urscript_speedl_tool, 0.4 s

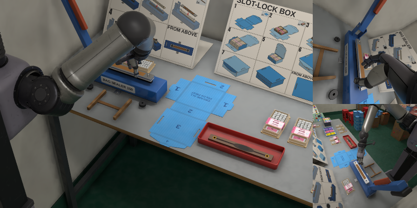R -110 1116 1428, 0 100 0, -31 0 95, 38, tips 13 14 104, 20 65 105, 6 65 105, -8 34 56. Camera 1239, -2 67 75, 100 3 0

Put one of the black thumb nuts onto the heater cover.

speedl(in_tool([-0.005, -0.064, 0.006, -0.01, -0.01, -0.67]), a=5)
rq_move(134)
set_thumb([0.000, 0.000, 0.000])
set_index([0.000, 0.000, 0.000])
set_middle([0.000, 0.000, 0.000])
set_ring([0.000, 0.000, 0.000])
